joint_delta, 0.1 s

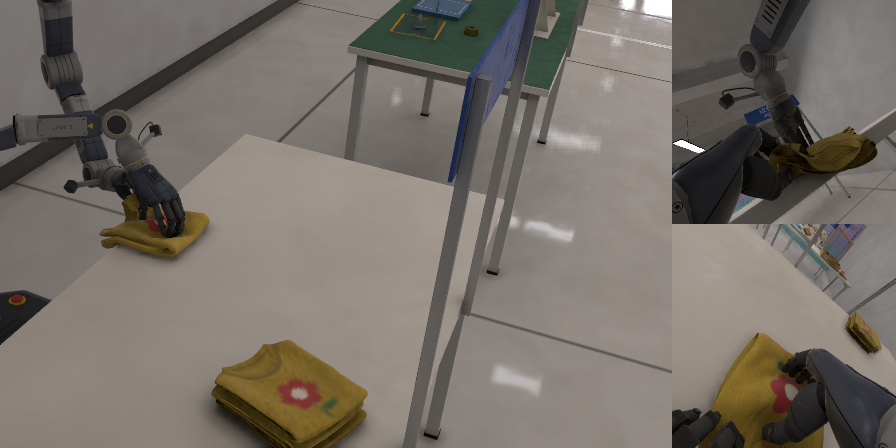R joints -4 26 -36 71 -10 -67 46, 543 -23 23, -3 -1 -100, 100 -8 -3, 78, tips 15 1 125, 21 94 125, 4 94 125, -12 88 122, -28 90 109. L joints -84 -8 49 53 14 56 -5, 468 24 17, 83 -40 -39, -35 17 -92, 4, tips 16 -41 123, 21 -61 125, 4 -60 125, -13 -56 122, -28 -56 109. Torso joints 654. Base. Camera 1479 -1483 1051, -29 82 -50, 91 39 11

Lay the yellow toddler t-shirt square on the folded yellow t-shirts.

R500500500505499496500499t500500500i500500500m500500500r500500500l500500500 L500500500500500499500496t503475488i499518493m500507496r500501499l500500500 B500500500
